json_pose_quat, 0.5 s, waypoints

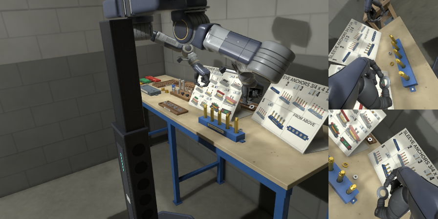R 399 -190 205, 0 1 -100, 95 31 0, 16, tips 17 24 107, 17 67 107, 7 45 64, -10 42 57, -22 41 52. L 413 175 207, 1 0 -100, -24 97 0, 15, tips 18 -25 107, 18 -67 108, 6 -43 67, -10 -41 60, -21 -40 55. Base. Camera -407 -908 595, 43 83 -35, 87 -48 -8
{"right": {"position": [0.399, -0.190, 0.205], "rotation": [0.001, -0.587, -0.809, -0.003], "gripper": 0.016, "thumb": [0.017, 0.024, 0.107], "index": [0.017, 0.067, 0.107], "middle": [0.007, 0.045, 0.064], "ring": [-0.010, 0.042, 0.057], "little": [-0.022, 0.041, 0.052]}, "left": {"position": [0.413, 0.175, 0.207], "rotation": [0.003, -0.121, 0.993, -0.002], "gripper": 0.015, "thumb": [0.018, -0.025, 0.107], "index": [0.018, -0.067, 0.108], "middle": [0.006, -0.043, 0.067], "ring": [-0.010, -0.041, 0.060], "little": [-0.021, -0.040, 0.055]}, "base": [0.000, 0.000, 0.000]}

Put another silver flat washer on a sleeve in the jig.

{"right": {"position": [0.393, -0.141, 0.150], "rotation": [0.001, -0.578, -0.816, -0.005], "gripper": 0.001, "thumb": [0.017, 0.027, 0.106], "index": [0.018, 0.062, 0.105], "ring": [-0.011, 0.042, 0.057], "little": [-0.021, 0.041, 0.052]}, "left": {"position": [0.399, 0.130, 0.153], "rotation": [0.006, -0.053, 0.999, -0.004], "gripper": 0.011, "thumb": [0.018, -0.027, 0.106], "index": [0.018, -0.063, 0.107], "middle": [0.006, -0.043, 0.068]}}
